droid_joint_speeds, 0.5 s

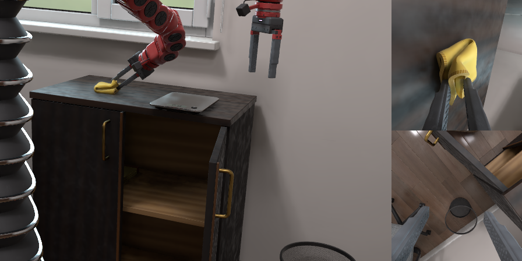R joints 21 35 -33 -9 17 -21 36, 597 40 947, 0 0 -100, 0 100 0, 80. L joints 5 14 13 5 -33 -27 36, 397 589 814, -46 65 -61, -56 32 76, 18. Torso joints 790. Camera -186 -1064 1144, 46 85 -27, 89 -46 7

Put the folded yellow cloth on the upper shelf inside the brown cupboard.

[0.00, 0.00, 0.00, 0.00, 0.00, 0.00, 0.00, 0.00, -0.03, -0.07, 0.00, 0.14, 0.10, -0.12, -0.13, 0.70, 0.000]
